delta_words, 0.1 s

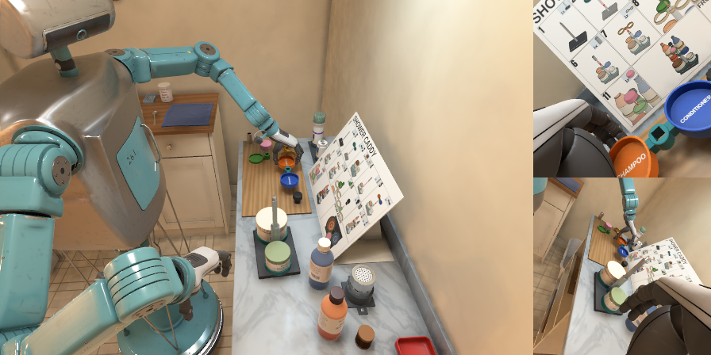R -130 535 306, 0 100 0, 46 0 89, 85, tips 15 -3 124, 21 97 125, 4 97 125. L 59 719 941, 0 100 -1, -100 0 -5, 59, tips 16 -8 125, 21 -82 125, 3 -82 125. Base. Camera 787, -2 65 76, 100 3 0

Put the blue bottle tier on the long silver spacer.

R right 0 open 1t500500500i500500500m500500500 L left 7 up 36 near 36 ccw 1 close 15t502469495i499520497m501512498 B500500500
